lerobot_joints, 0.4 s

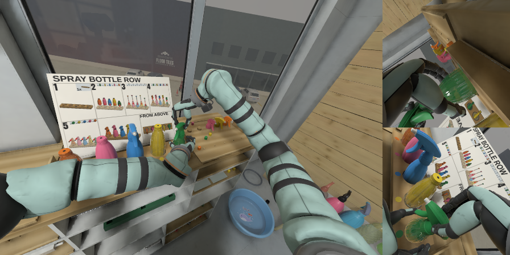R joints 72 66 -18 97 118 -107 33, 587 -254 151, 0 0 -100, 75 66 0, 17, tips 13 16 105, 18 46 106, 3 45 106. L joints 113 6 -91 77 27 -60 37, 580 -261 71, 96 -3 -29, 3 100 1, 65, tips 12 0 104, 18 -78 105, 3 -78 106. Torso joints 132. Base. Head -31 19. Camera 226 -51 416, 68 -49 -55, -50 -85 15
{"right_j1.pos": 72.1, "right_j2.pos": 65.6, "right_j3.pos": -18.3, "right_j4.pos": 96.6, "right_j5.pos": 118.5, "right_j6.pos": -106.6, "right_j7.pos": 32.8, "right_grip.pos": 21, "right_thumb_x.pos": 13.2, "right_thumb_y.pos": 16.2, "right_thumb_z.pos": 104.6, "right_index_x.pos": 17.7, "right_index_y.pos": 45.8, "right_index_z.pos": 106.3, "right_middle_x.pos": 3.3, "right_middle_y.pos": 45.2, "right_middle_z.pos": 105.6, "left_j1.pos": 113.3, "left_j2.pos": 6.4, "left_j3.pos": -90.8, "left_j4.pos": 77.0, "left_j5.pos": 26.5, "left_j6.pos": -59.5, "left_j7.pos": 37.2, "left_grip.pos": 80, "left_thumb_x.pos": 12.3, "left_thumb_y.pos": -0.4, "left_thumb_z.pos": 104.5, "left_index_x.pos": 17.8, "left_index_y.pos": -77.6, "left_index_z.pos": 105.4, "left_middle_x.pos": 3.0, "left_middle_y.pos": -77.7, "left_middle_z.pos": 105.6, "t1.pos": 131.7, "forward.pos": 0.0, "left.pos": 0.0, "turn_left.pos": 0.0, "pan.pos": -31.4, "tilt.pos": 19.3}

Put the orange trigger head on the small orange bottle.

{"right_j1.pos": 74.0, "right_j2.pos": 62.5, "right_j3.pos": -17.5, "right_j4.pos": 87.9, "right_j5.pos": 131.0, "right_j6.pos": -113.3, "right_j7.pos": 13.2, "right_grip.pos": 0, "right_thumb_x.pos": 13.6, "right_thumb_y.pos": 36.6, "right_thumb_z.pos": 99.7, "right_index_x.pos": 16.8, "right_index_y.pos": 34.9, "right_index_z.pos": 100.6, "right_middle_x.pos": 3.3, "right_middle_y.pos": 41.2, "right_middle_z.pos": 102.2, "left_j1.pos": 113.3, "left_j2.pos": 7.1, "left_j3.pos": -88.2, "left_j4.pos": 85.0, "left_j5.pos": 29.9, "left_j6.pos": -68.8, "left_j7.pos": 38.7, "left_grip.pos": 80, "left_thumb_x.pos": 12.3, "left_thumb_y.pos": -0.6, "left_thumb_z.pos": 104.5, "left_index_x.pos": 18.2, "left_index_y.pos": -77.8, "left_index_z.pos": 105.5, "left_middle_x.pos": 2.9, "left_middle_y.pos": -77.7, "left_middle_z.pos": 105.7, "t1.pos": 131.7, "forward.pos": 0.0, "left.pos": -0.1, "turn_left.pos": 0.0, "pan.pos": -31.4, "tilt.pos": 19.3}
